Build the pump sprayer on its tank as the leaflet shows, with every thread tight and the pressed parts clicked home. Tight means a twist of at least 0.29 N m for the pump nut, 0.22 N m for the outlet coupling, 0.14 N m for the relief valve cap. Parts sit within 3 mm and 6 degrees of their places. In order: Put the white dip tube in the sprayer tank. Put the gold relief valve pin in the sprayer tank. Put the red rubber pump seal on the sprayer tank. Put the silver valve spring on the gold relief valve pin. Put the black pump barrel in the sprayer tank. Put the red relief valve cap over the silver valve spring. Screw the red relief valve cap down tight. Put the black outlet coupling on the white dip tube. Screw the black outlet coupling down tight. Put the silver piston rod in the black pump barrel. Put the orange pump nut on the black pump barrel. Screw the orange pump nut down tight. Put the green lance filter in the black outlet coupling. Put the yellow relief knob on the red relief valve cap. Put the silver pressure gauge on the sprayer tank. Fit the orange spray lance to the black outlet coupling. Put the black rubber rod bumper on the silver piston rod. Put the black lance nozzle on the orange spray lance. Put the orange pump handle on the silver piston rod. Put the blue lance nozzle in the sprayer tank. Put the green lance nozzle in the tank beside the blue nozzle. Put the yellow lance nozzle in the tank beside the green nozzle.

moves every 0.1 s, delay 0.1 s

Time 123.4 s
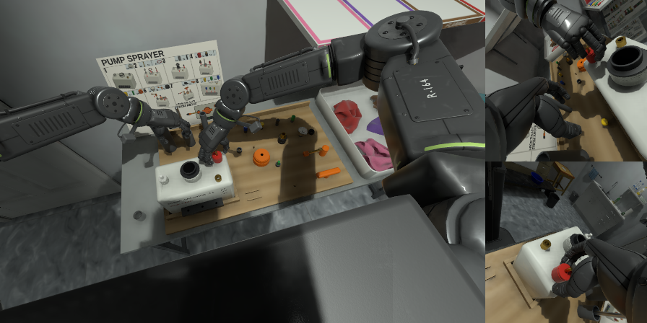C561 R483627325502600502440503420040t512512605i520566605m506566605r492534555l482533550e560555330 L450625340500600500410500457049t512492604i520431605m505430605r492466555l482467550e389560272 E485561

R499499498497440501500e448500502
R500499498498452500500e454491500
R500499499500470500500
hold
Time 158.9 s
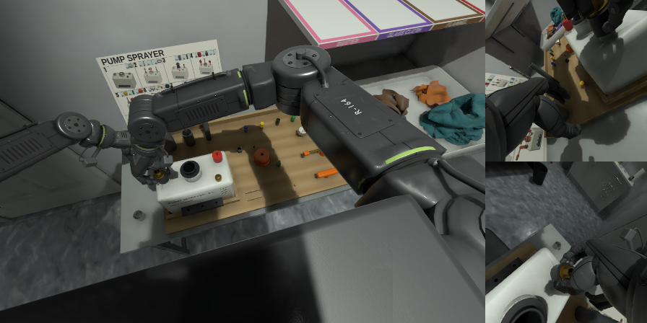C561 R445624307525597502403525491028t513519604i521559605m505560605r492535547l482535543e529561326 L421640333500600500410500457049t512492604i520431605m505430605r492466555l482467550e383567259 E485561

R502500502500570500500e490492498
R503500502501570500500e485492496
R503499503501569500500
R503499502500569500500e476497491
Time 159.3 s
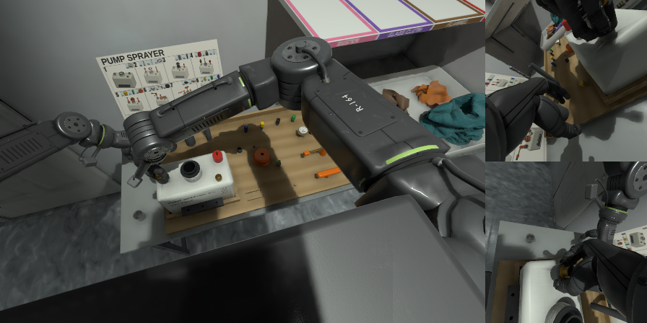C561 R446624308518597483429525566028t514519604i521559605m505560605r492535547l482535543e525559325 L421640333500600500410500457049t512492604i520431605m505430605r492466555l482467550e383567259 E485561

R504499501500570500500e468479488
R505499501500567499500e462463485
R505499501501562499500e463458481
R504499501501548499500e470467482
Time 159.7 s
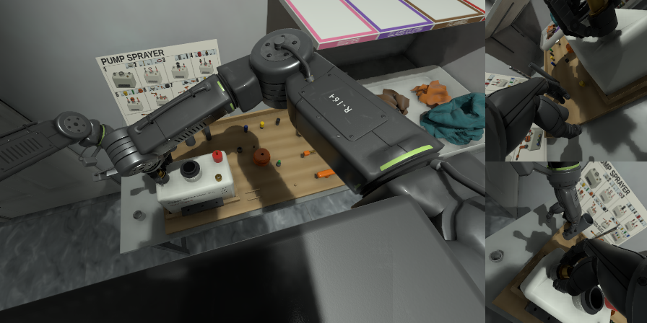C561 R446624308500597475500525597028t514519604i521559605m505559605r492535547l482535543e514549320 L421640333500600500410500457049t512492604i520431605m505430605r492466555l482467550e383567259 E485561

R503499501501529500500
Rt500523493i497490498m500490497r499501500
R503499500
hold
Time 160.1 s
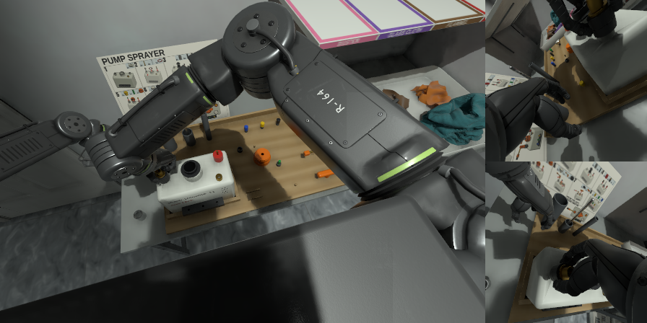C561 R446624308494597477524524594028t514518604i520559605m505558605r491536547l482535543e509545318 L421640333500600500410500457049t512492604i520431605m505430605r492466555l482467550e383567259 E485561

hold
Rt500513497i499494499m500495498
R502499500t500501500i500499500m500499500
Rt500499500i500501500m500501500
Rt500499500i500502500m500502500
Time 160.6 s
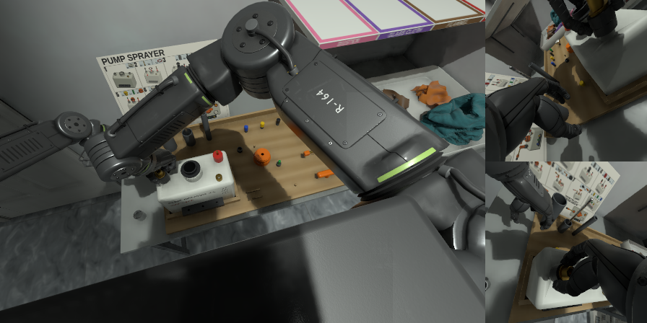C561 R446624308494597477524523594031t514515605i520559605m505559605r491536547l482535543e509545317 L421640333500600500410500457049t512492604i520431605m505430605r492466555l482467550e383567259 E485561

Rt500499500i500503500m500503500
Rt500499500i500503500m500504500
Rt499494499i500508500m500508500r500500501l500499502
Rt498494499i500506500r500500503l500498505
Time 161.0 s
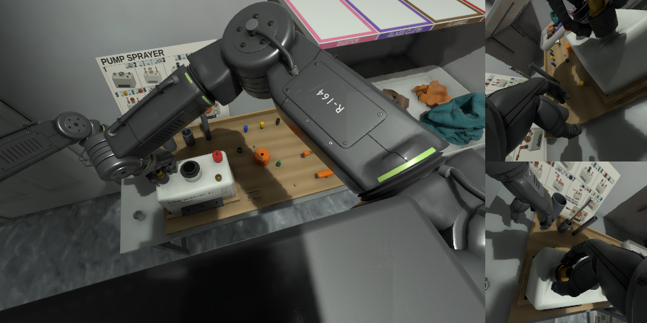C561 R446624308494597477524524594036t514514605i520562605m505562605r491536547l482535543e509545317 L421640333500600500410500457049t512492604i520431605m505430605r492466555l482467550e383567259 E485561

Rt499496500i500505500r500499503l500499503
Rt499499500m501502500r500498505
R501499499499494500500t500501500l501500501
R500499499499482500500r500500503e511508507
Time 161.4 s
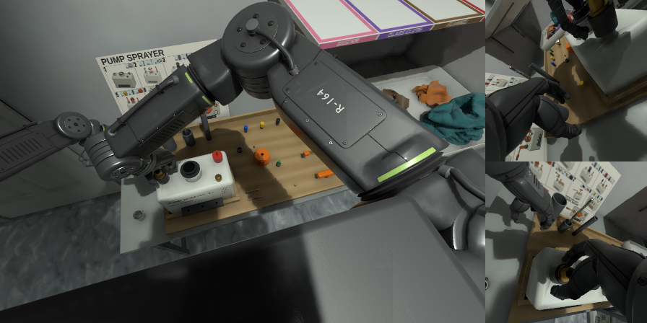C561 R446624308494597477524524594046t513509604i520568605m505568605r491534552l481533546e509545318 L421640333500600500410500457049t512492604i520431605m505430605r492466555l482467550e383567259 E485561

R500498499500466500500r500500502e519520513
R500499498500450500500l500500501e530534517
R500498499500439501500r500500502l500500501e535539517
R499499498500433501500l500500501
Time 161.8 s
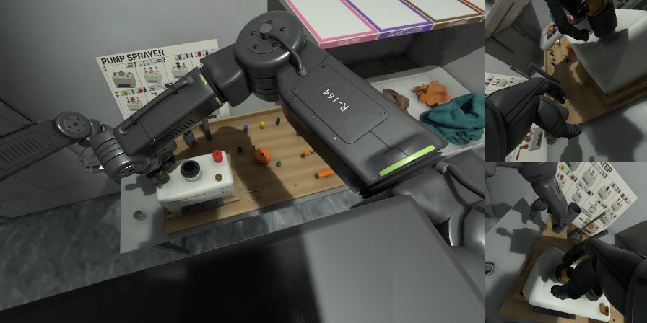C561 R446623308506597476482525595046t513510604i520568605m506568605r491534554l482533548e518554323 L421640333500600500410500457049t512492604i520431605m505430605r492466555l482467550e383567259 E485561

R499499498500431501500r500500501l500500501
R499499497500430501500l500500501
R500499497500430501500
R501499497500430501500l501500501
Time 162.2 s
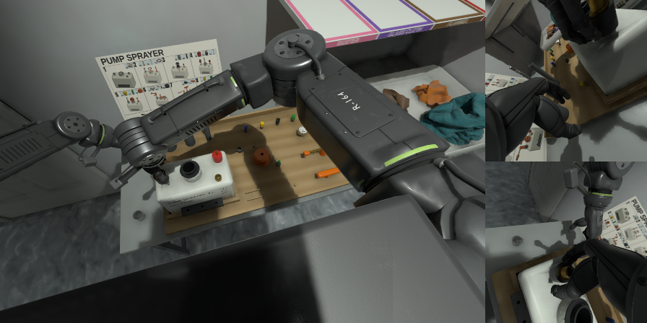C561 R446623307523597490412525541046t513510604i520568605m506568605r491534555l482533549e526556326 L421640333500600500410500457049t512492604i520431605m505430605r492466555l482467550e383566259 E485561

R501499497499431501500
R501499497499431501500
R501499497499431501500
R502500497499431501500
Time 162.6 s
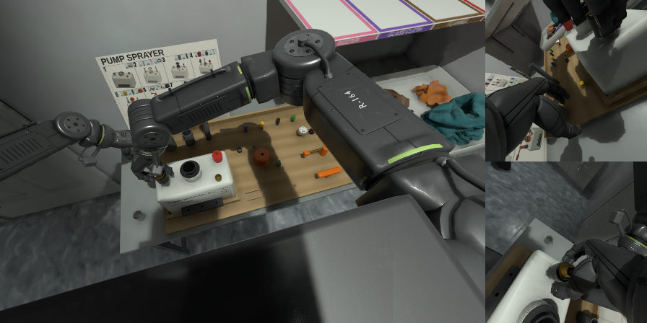C561 R446623307523597510411526462046t513510604i520568605m506568605r491534555l482533550e527558326 L421640333500600500410500457049t512492604i520431605m505430605r492466555l482467550e383566258 E485561

R502500497499430501500
R503499497499430500500
R503499497500430500500
R504500497500430500500e467493485
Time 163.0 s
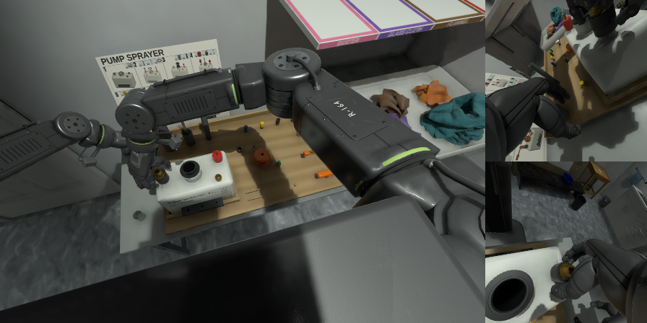C561 R446623307510597522460525412046t513510604i520568605m506568605r491534555l482533550e520564322 L421640332500600500410500457049t512492604i520431605m505430605r492466555l482467550e383566258 E485561

R504500498500433500500e465473485
R504500499500439500500e464459484
R503499501500452500500e469462484
R502499501500472500500
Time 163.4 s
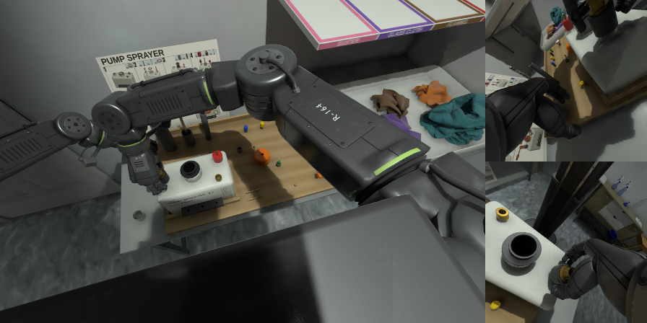C561 R446624307491597522535524409046t513510604i520568605m506568605r491534555l482533550e509553317 L421640333500600500410500457049t512492604i520431605m505430605r492466555l482467550e383566259 E485561

R502499500501488500500
hold
hold
R502499500500500500500
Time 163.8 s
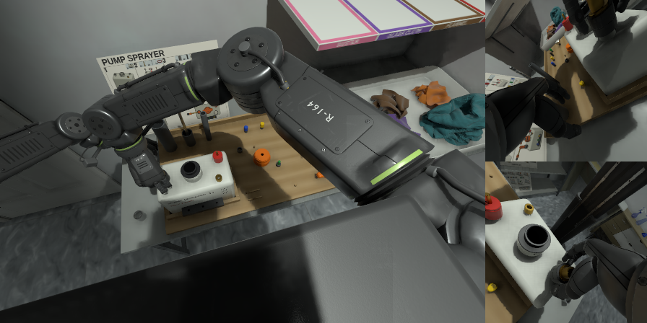C561 R446624307487597521549524417046t513510604i520568605m506568605r491534555l482533550e507551316 L421640333500600500410500457049t512492604i520431605m505430605r492466555l482467550e383567259 E485561

hold
hold
Rt500506500i500495500m500495500
hold
R501499499i500495500m500495500
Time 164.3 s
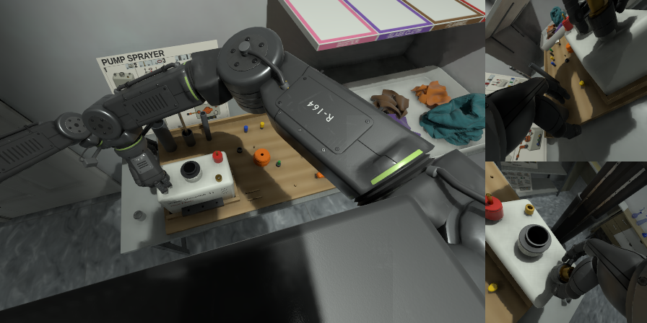C561 R446624307488597521550524417039t513513604i520565605m506565605r491534555l482533550e507551316 L421640333500600500410500457049t512492604i520431605m505430605r492466555l482467550e383567259 E485561

Rt500504500i500495500m500495500
Ri500495500m500495500
Rt499503500i500495500m500495500
Rt499504500i500495500m500501500
Rt500503500i500498500m500498500
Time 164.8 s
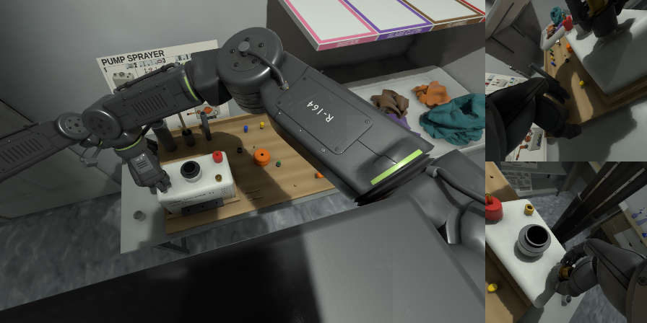C561 R446624307488597521549524417030t513517604i520560606m506561606r491534555l482533550e507551316 L421640333500600500410500457049t512492604i520431605m505430605r492466555l482467550e383567259 E485561

Rt501512498i499495499m499494498r500500498l500500499
Rt501515497i499493498m499491497l500500498
Rr500500497
Rt501515496i499491497m500491497l501500498
R501499499500506500500i499491498r500500498l501501498
R500499498500518500500r500500498e508512505
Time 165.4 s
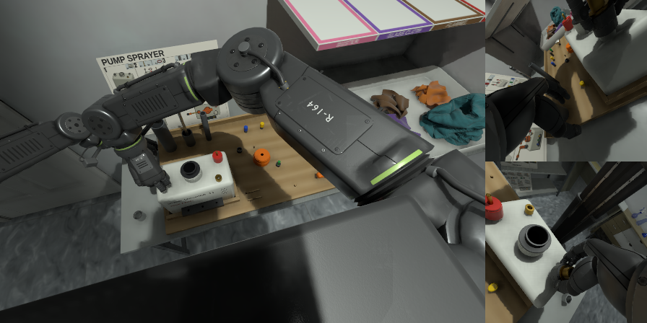C561 R446624307488597521548524416028t513519604i520559605m505560605r491534552l482533547e507551316 L421640333500600500410500457049t512492604i520431605m505430605r492466555l482467550e383567259 E485561

R500500498500534500500r500500498l500500498e517522510
R499500498500551500500e527531514
R499500499501562500500r500500498l500500498e532528515
R499500500501568501500t502517496m500491498r500500498e534524515
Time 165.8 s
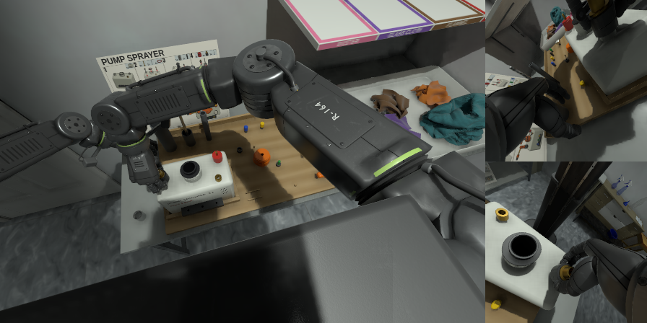C561 R446624307501597524499524403028t513518604i520558605m505560605r492534550l482533545e515559320 L421640333500600500410500457049t512492604i520431605m505430605r492466555l482467550e383567259 E485561

R499500501500569501500t502519495i499490498m500490497r500501498l500501498e533519513
R499500502500570501500t502521494i498489497m499488496r500501498
R499500503500569501500t503522494
R500500503500569500500r500501499l500501499
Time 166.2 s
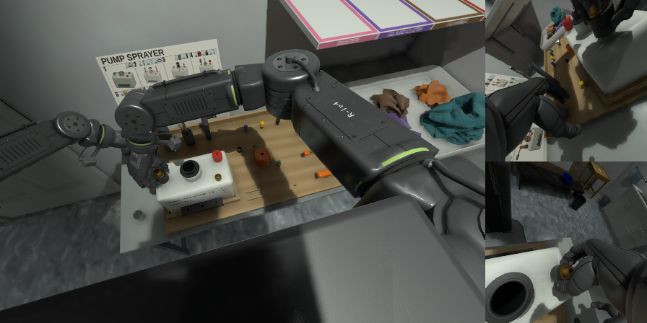C561 R445623307519597516427525436028t513519604i520558605m505560605r492535548l482534543e525562325 L421639333500600500410500457049t512492604i520431605m505430605r492466555l482467550e383566259 E485561

R501500503500569500500
R501500503500569500500
R502501503501570501500
R502500503501570500500e493497498
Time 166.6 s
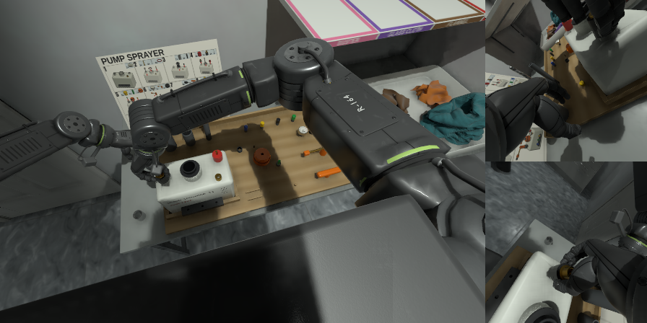C561 R445624307525597497404525512027t514519604i520559605m505559605r492535547l482535542e528559326 L421639333500600500410500457049t512492604i520431605m505430605r492466555l482467550e383566259 E485561

R502500503501570500500e484495495
R503500503501570500500t499522494i499488497r500501499
R504500502501570500500e477498491
R504500501500569500500e469483488
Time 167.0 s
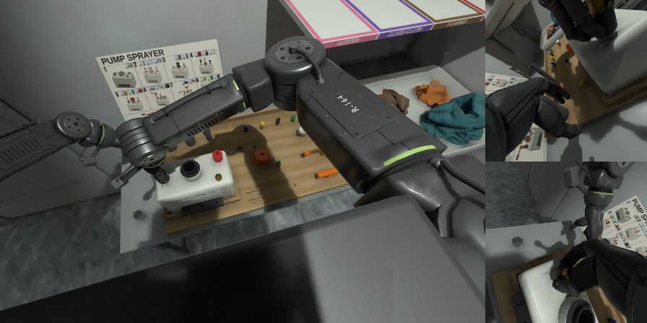C561 R445624308514597480445525580027t514518605i520558605m505559605r492536547l482535542e523559325 L421640333500600500410500457049t512492604i520431605m505430605r492466555l482467550e383566259 E485561

R505500501500566500500e462464485
R505500500501561500500e462459481
R504500499501549499500e470467482
R503500499501529500500t500523492i498490497m500490497e482482488
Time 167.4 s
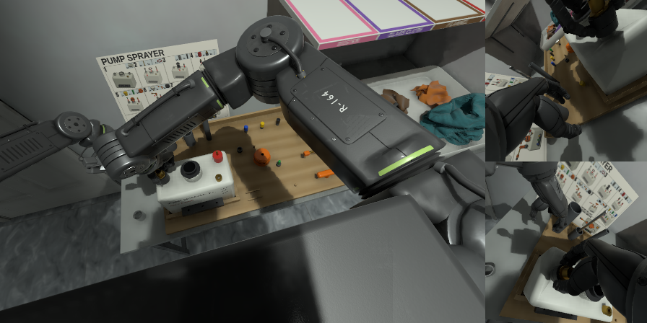C561 R446624308495597476519524595027t513518605i520557605m505559605r492536547l482535542e511547319 L421640333500600500410500457049t512492604i520431605m505430605r492466555l482467550e383567259 E485561

R503500499500512500500
hold
hold
hold
Rt501513498i499495499m500494499
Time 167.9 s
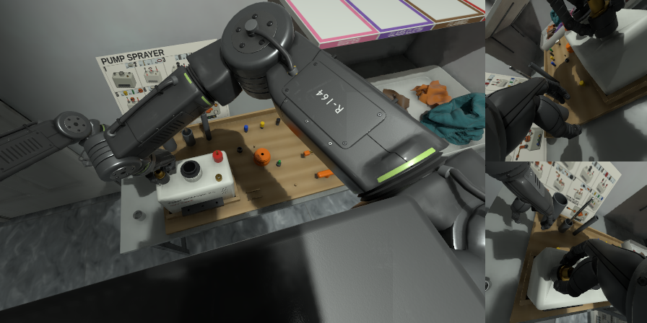C561 R446624308494597477525524594027t512518604i520557605m505559605r492536547l482535542e509545317 L421640333500600500410500457049t512492604i520431605m505430605r492466555l482467550e383566259 E485561

R502499499t500501500i500499500m500499500
Rt500499500i500501500m500501500
Rt500499500i500502500m500502500
Rt500499500i500502500m500502500
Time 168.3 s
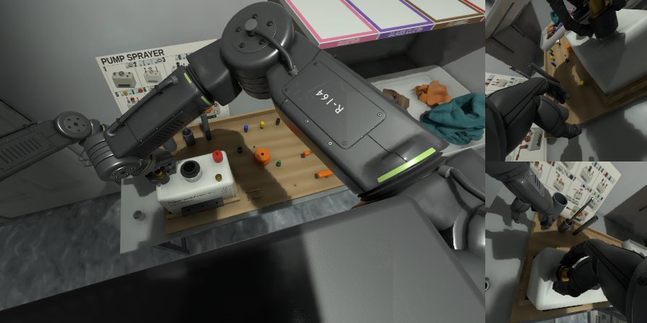C561 R446624308494597477524524594032t513515604i520559605m505560605r492536547l482535542e509545317 L421640333500600500410500457049t512492604i520431605m505430605r492466555l482467550e383566259 E485561

Rt500498500i500503500m500503500
Rt499493500i500509500m500507500r500500501l500499501
Rt500494500m500507500r500498505l500498504
Rt500497500r500499504l500499503
Rr500498506l501499505
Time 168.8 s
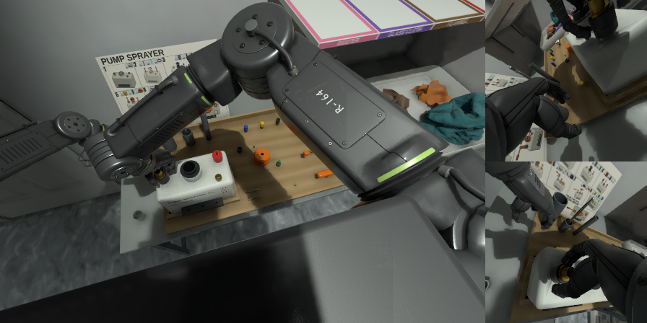C561 R446624308494597476524524594045t513510604i520567605m505567605r492535549l481534545e509545317 L421640333500600500410500457049t512492604i520431605m505430605r492466555l482467550e383566259 E485561

R501499499500494500500e502505502
R501499499501482500500r500499504l501499503e508511506
R501499499501465500500l500499502e518518512
R500499498501448500500l500500502e529530516
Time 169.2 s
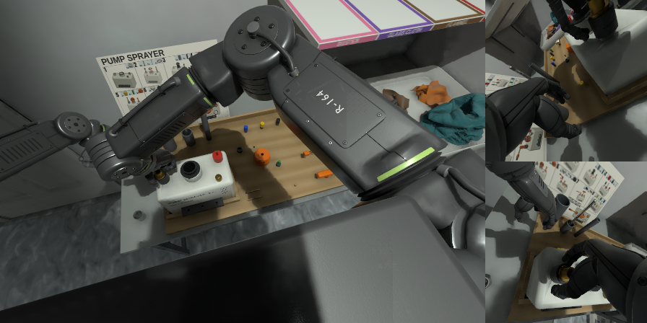C561 R446624308499597476506524597046t513510604i520568605m505568605r492534555l482533549e512548319 L421640333500600500410500457049t512492604i520431605m505430605r492466555l482467550e383566259 E485561

R500498498502437501500l500500501e539543518
R500499499502432502500e539540515
R500499499502430503500
R500499498502429503500
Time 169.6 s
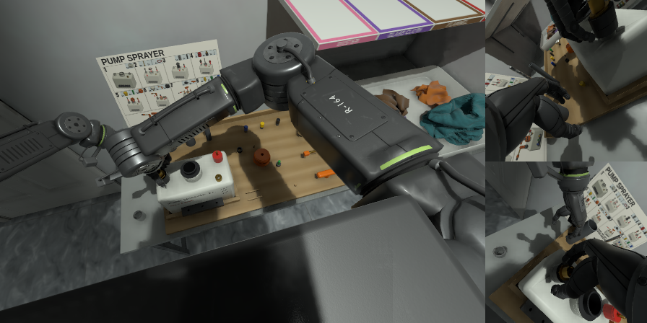C561 R446624307513597482443523579046t513510604i520568605m505568605r492534555l482533550e524559325 L421640333500600500410500457049t512492604i520431605m505430605r492466555l482467550e383566259 E485561

R500499497501429503500
R501499497501429503500
R501499498500429504500
R501499498499429504500
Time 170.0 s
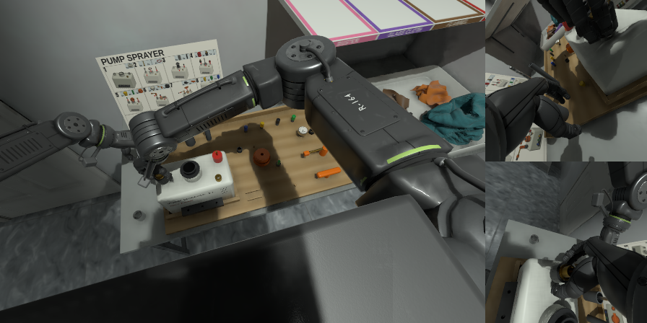C561 R446624307520598499402520508046t513510604i520568605m505568605r492534555l482533550e530559327 L421640333500600500410500457049t512492604i520431605m505430605r492466555l482467550e383567259 E485561

R502499498498430503500
R502499498497430503500
R502500498497429502500e474515488
R502500498497429502500
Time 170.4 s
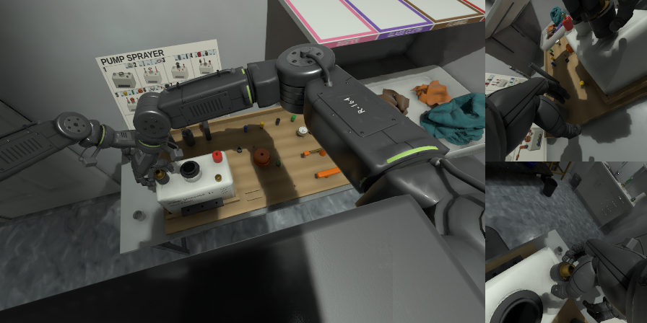C561 R446624307511599513437517424046t513510604i520568605m505568605r492534555l482533550e526564325 L421640332500600500410500457049t512492604i520431605m505430605r492466555l482467550e383567258 E485561

R502500498497431502500e459502482
R502500497497437501500e456482482
R502499498498450500500e458468483
R501498500499471499500
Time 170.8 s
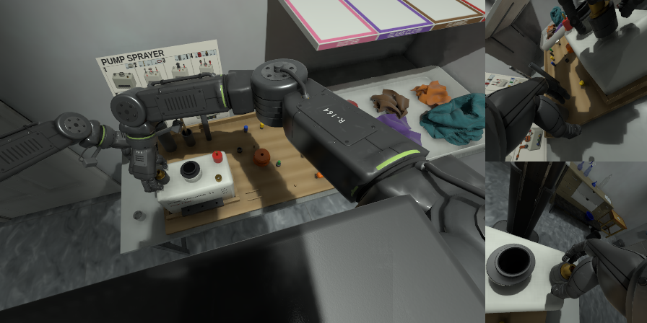C561 R446625307499599513501513401046t513510604i520568605m505568605r492534555l482533550e513560319 L421640332500600500410500457049t512492604i520431605m505430605r492466555l482467550e383567259 E485561

hold
R502499500
hold
hold
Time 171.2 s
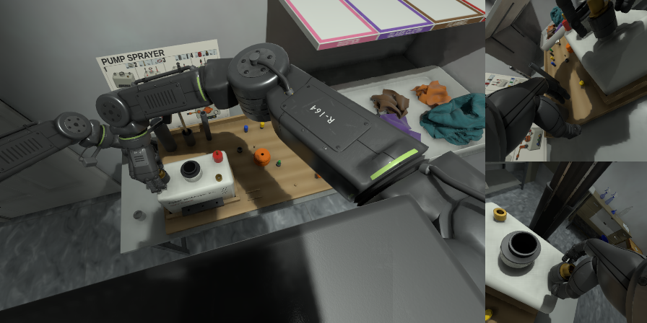C561 R446624307498599512518512402046t513510604i520568605m505568605r492534555l482533550e510557318 L421640333500600500410500457049t512492604i520431605m505430605r492466555l482467550e383567259 E485561

Rt500505500i500495500m500495500
R502499498
Rt500505500i500495500m500495500
Rt500504500i500495500m500495500
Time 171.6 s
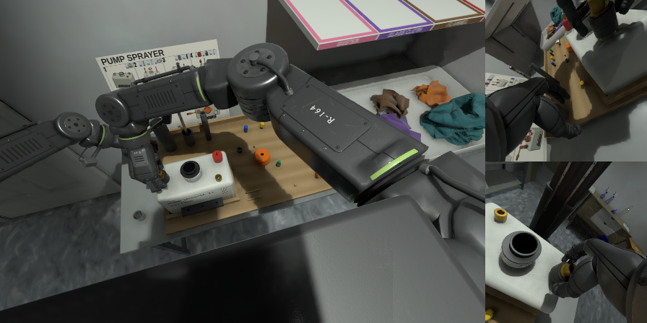C561 R446624307498599512518512402038t513514604i520564605m505564605r492534555l482533550e510557318 L421640333500600500410500457049t512492604i520431605m505430605r492466555l482467550e383567259 E485561

Rt500504500i500495500m500495500
Rt500504500i500495500m500495500
Rt500504500i500495500m500501500
Rt500501500i500499500m500499500
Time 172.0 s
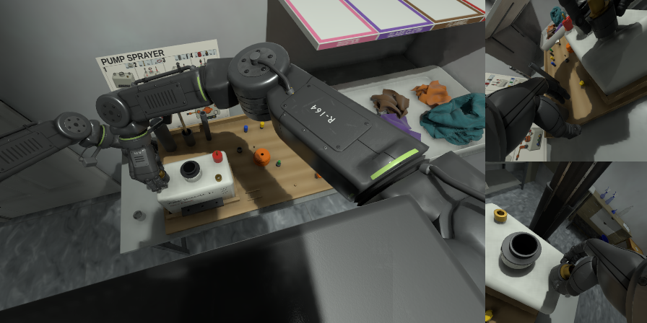C561 R446624307498599512518512402030t513518605i520559606m505561605r492534555l482533550e510557318 L421640333500600500410500457049t512492604i520431605m505430605r492466555l482467550e383567259 E485561

Rt500508498i499497499m500495498r500500499l500500499
Rt501516496i499493498m500491497r500500498l500500498
Rl501500498
Ri499492498m500491497r500500497l501500498
R502499499500505501500t501515496l501501498
R501499499500517501500i499492498r500500498e514509507
R501499499500532500500t501516496r500500498l500500498e524518511
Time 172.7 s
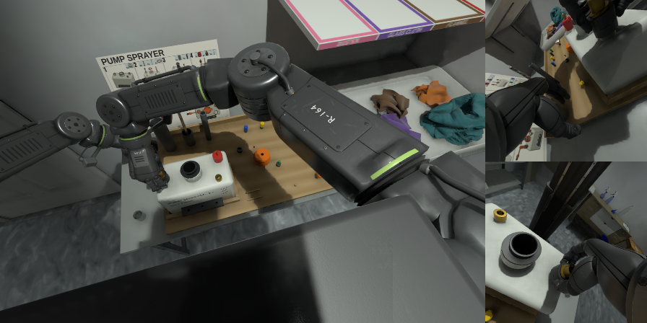C561 R446624307498599512515512402027t513519604i520558605m506560605r492534552l483533547e512558319 L421640333500600500410500457049t512492604i520431605m505430605r492466555l482467550e383567259 E485561

R501500500500548500500i499492498m499491498r500500498l500500498e535522515
R501500500500558500500t502517495r500500498e541518516
R501500500501564500500t503518495i498491498m499490497r500500498l500500498
R500500501500566501500t503520494i498489497m500488496r500501498l500501498
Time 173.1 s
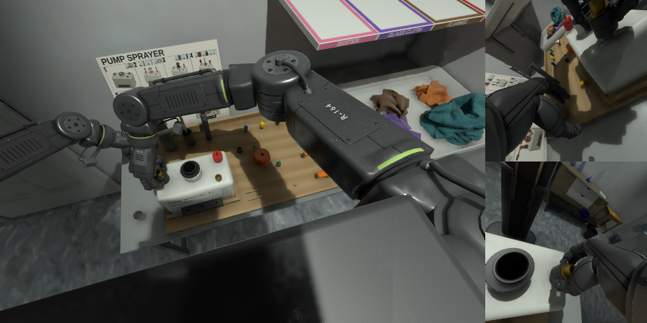C561 R446624307506599512459513410027t512520604i521558605m505560605r492534550l482533545e524563324 L421640333500600500410500457049t512492604i520431605m505430605r492466555l482467550e383567259 E485561

R500499501500566501500t503521494
R501500501500566501500
R501500501500565501500r499501499e511482505
R502500501500565501500
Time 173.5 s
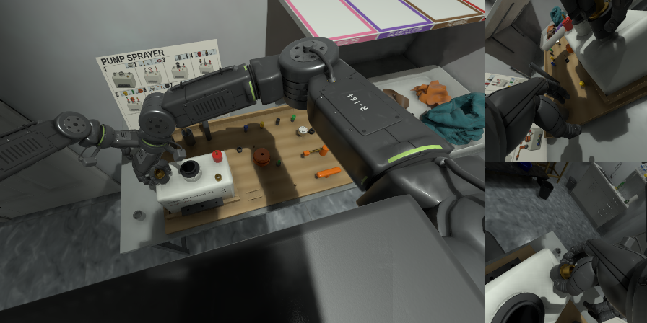C561 R446624307513599505407514467026t513520604i521559605m505560605r492534548l482534543e532557328 L421640333500600500410500457049t512492604i520431605m505430605r492466555l482467550e383566259 E485561

R502500501500565501500
R502500501500566501500e489509496
R502500501501567501500e478505493
R502500501501567500500e469500490
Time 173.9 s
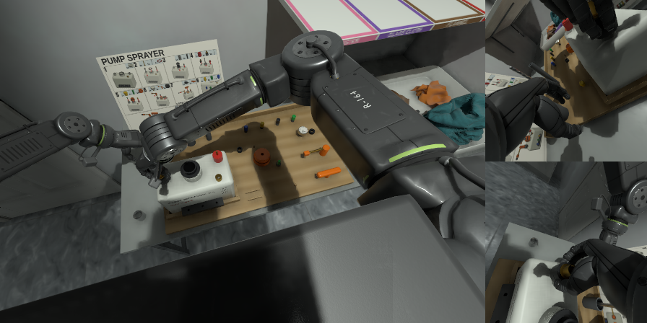C561 R446625307512599494411513543026t513520604i521559605m505560605r491535547l482534543e530559327 L421640333500600500410500457049t512492604i520431605m505430605r492466555l482467550e383567259 E485561

R502500501501566500500e463494487
R503500501501563499500e454475482
R503499501501558499500e452459478 Le501500502
R503499501501546499500e459460478
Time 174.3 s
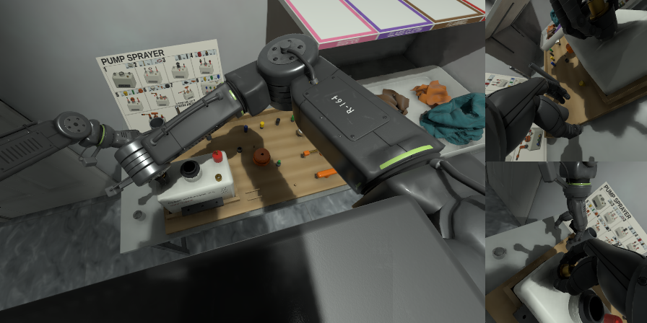C561 R446625308503599487475513596026t514519604i521558605m505559605r491535547l482534543e515552321 L421640333500600500410500457049t512492604i520431605m505430605r492466555l482467550e383567259 E485561

R503499501501528500500
hold
hold
hold
